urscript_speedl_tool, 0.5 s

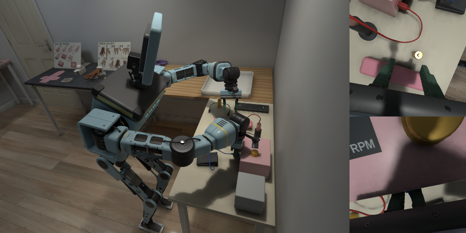R 222 807 757, -1 100 1, -34 0 -94, 13. L 237 696 983, -6 94 -34, -98 0 18, 50. Base. Camera 1649, -7 58 81, 99 11 0

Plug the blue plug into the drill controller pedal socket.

speedl(in_tool([0.010, -0.002, 0.000, 0.00, 0.00, 0.00]), a=5) # right
rq_move(255) # right
speedl(in_tool([0.000, 0.000, 0.000, 0.00, 0.00, 0.00]), a=5) # left
rq_move(139) # left
set_base([0.000, 0.000, 0.000])
